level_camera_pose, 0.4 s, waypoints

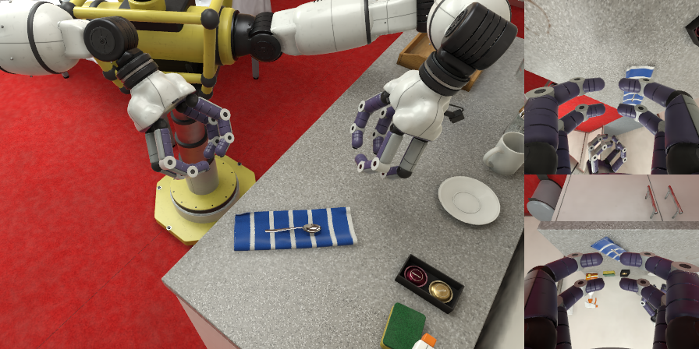R -140 676 554, 54 74 -41, 60 0 80, 31, tips 29 -28 211, 29 28 210, -29 29 211, -29 -28 211. L 229 676 568, -37 93 0, 0 0 -100, 25, tips 30 25 211, 29 -26 211, -29 -25 210, -29 25 211. Camera 826, -2 79 61, 100 2 0
R465669389554574459560500580031t500500500i500500500m500500500r500500500 L557669392463593500500500400025t500500500i500500500m500500500r500500500

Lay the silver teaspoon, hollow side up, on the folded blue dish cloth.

done
